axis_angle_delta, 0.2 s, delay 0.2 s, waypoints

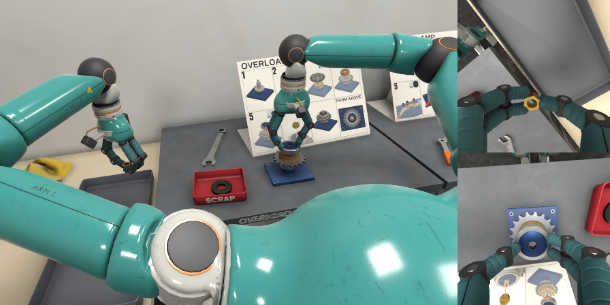R 485 -44 111, 0 0 -100, 1 100 0, 37, tips 0 -27 146, 12 26 147, -12 27 147. L 462 383 113, 0 0 -100, 62 79 0, 10, tips 0 14 129, 12 -13 130, -12 -13 130. Base. Camera -152 200 515, 83 -10 -54, -16 -98 -7

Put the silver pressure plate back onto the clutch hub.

right position: 0.0 0.0 -0.2; rotation: -0.05 -0.37 0.93 0.3; gripper: 2.2; thumb: 0.0 2.5 -1.0; index: 0.0 -2.0 -0.7; middle: 0.0 -2.0 -0.7
left position: -0.1 0.0 -0.1; rotation: 0.02 0.03 -1.00 0.7; gripper: 0.0; thumb: 0.0 -0.3 -0.1; index: 0.0 0.3 -0.1; middle: 0.0 0.3 -0.2
base: 0.0 0.1 0.0
